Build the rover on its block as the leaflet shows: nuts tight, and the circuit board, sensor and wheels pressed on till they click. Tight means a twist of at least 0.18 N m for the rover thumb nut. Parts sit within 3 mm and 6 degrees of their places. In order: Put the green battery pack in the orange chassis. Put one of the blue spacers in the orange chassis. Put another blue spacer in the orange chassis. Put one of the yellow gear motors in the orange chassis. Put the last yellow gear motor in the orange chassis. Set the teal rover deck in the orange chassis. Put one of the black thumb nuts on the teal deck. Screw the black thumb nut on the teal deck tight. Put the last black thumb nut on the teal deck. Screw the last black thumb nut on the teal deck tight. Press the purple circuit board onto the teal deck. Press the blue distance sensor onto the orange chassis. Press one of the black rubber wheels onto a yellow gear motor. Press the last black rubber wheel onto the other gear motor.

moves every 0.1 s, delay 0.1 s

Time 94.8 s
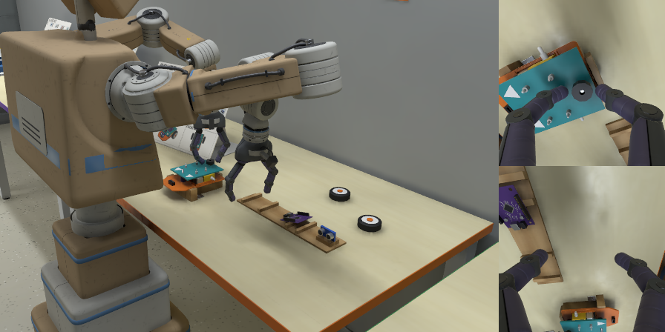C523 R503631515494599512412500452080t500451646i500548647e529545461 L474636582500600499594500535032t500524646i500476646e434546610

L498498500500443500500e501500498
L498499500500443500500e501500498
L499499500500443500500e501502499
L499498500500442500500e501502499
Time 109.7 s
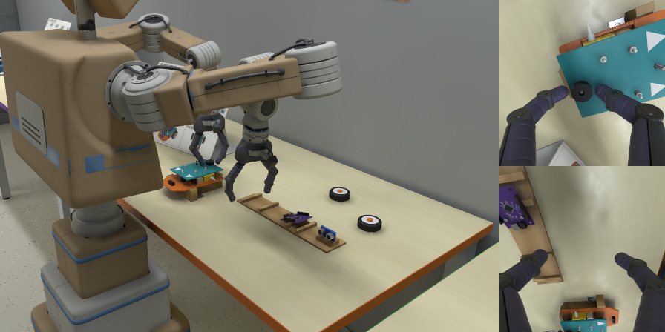C523 R503631515494599512412500452080t500451646i500548647e529545461 L476637583500600501407500464031t500524646i500476647e434549611

L499499500500509499500t500496499i500508498
L498499500500517500500t500495500i500506500e500493498
L498499500500533500500t500496500i500504500
L498499500500548500500t500501500i500502499
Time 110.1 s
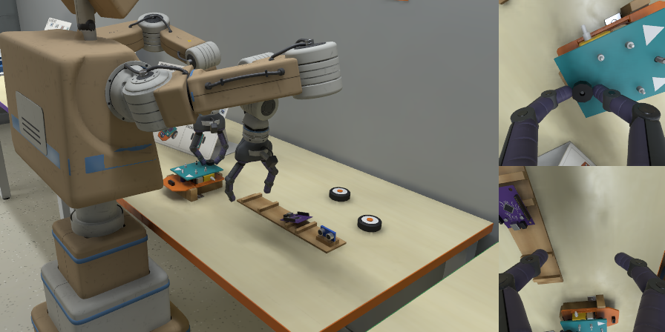C523 R503631515494599512412500452080t500451646i500548647e529545461 L477637583500600501403501476021t500520646i500482646e434548611

L498499500500555500500t500497498i500508497
L498499500500558500500t500493497i500513495e501489493
L498499500500559500500t500491497i500514495
L498499500500558500500t500490497i500514495
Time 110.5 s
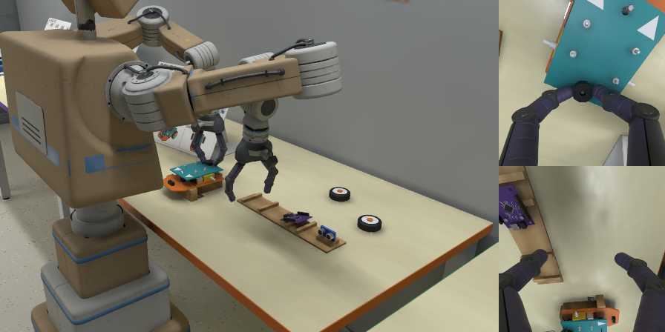C523 R503631515494599512412500452080t500451646i500548647e529545461 L476637582501600500409500541021t500520646i500483646e434543609

L499499500500557500500e501489491
L499498500500558500500t500491497
L499498500500558500500
L498499501500557500500
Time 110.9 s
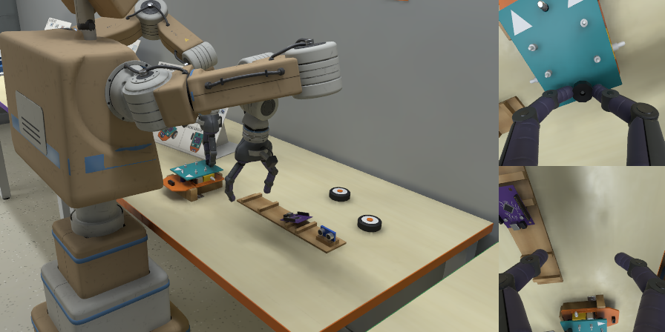C523 R503631515494599512412500452080t500451646i500548647e529545461 L476637581501600500471500596019t500519645i500483646e434538606

L498499501500557500500
L498499500500557500500e501499497
L499498500500558500500e501503501
L499499500500559500500
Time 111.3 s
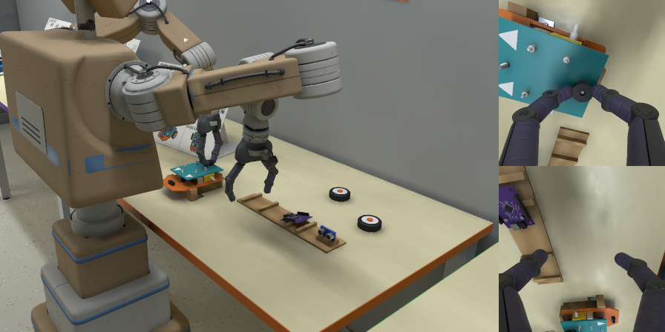C523 R503631515494599512412500452080t500451646i500548647e529545461 L475637582500600500561500579019t500519646i500483646e434535604

L499499500500558499500e501502500
L498499500500558499500
L498499500500557500500e500501500
L499499500500558500500e501503500
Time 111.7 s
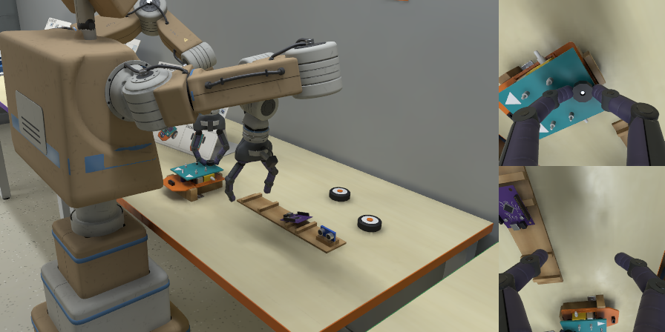C523 R503631515494599512412500452080t500451646i500548647e529545461 L474637582500600499599500516019t500519645i500483646e434535604

L499499500500557500500e501504501
L499499500500557500500
L498499500500558500500e500500500
L498499500500559500500e500502502
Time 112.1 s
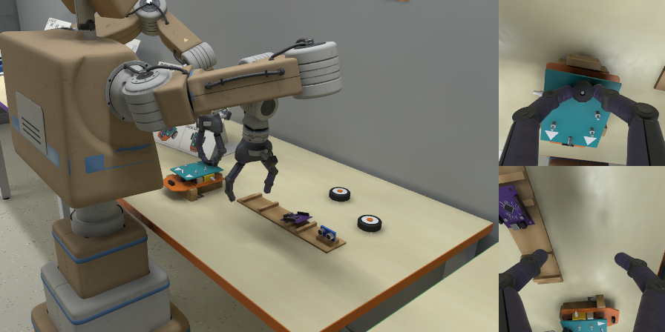C523 R503631515494599512412500452080t500451646i500548647e529545461 L475638583499600500571501429019t500519645i500483646e434535603

L498499500500557500500e500503502
L499499500500558500500e500501501
L499499500500559500500
L498499500500554500500t500493498i500510497
